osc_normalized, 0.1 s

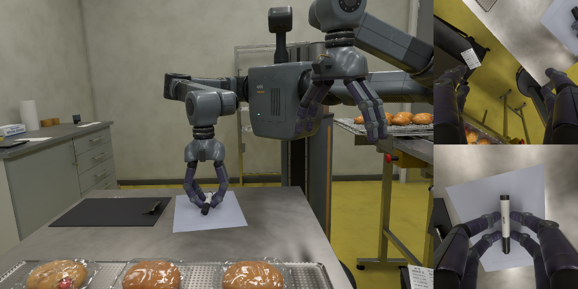R 597 172 868, 0 0 -100, -71 70 0, 15, tips 22 -18 176, 22 17 176, -22 17 176, -22 -17 176. L 445 474 1071, 0 0 -100, 0 -100 0, 151, tips 22 88 176, 22 -88 176, -22 -88 176, -22 88 176. Camera 1078 826 1192, -61 -76 -20, -77 63 -5

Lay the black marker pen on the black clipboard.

[0.000, 0.000, 0.000, 0.000, 0.000, 0.000, 1.00, 0.000, -0.013, 0.001, 0.000, -0.011, 0.001, 0.000, 0.022, 0.008, 0.000, -0.016, 0.002, 0.000, 0.000, 0.000, 0.000, 0.000, 0.000, -1.00, 0.000, 0.000, 0.000, 0.000, 0.000, 0.000, 0.000, 0.000, 0.000, 0.000, 0.000, 0.000]
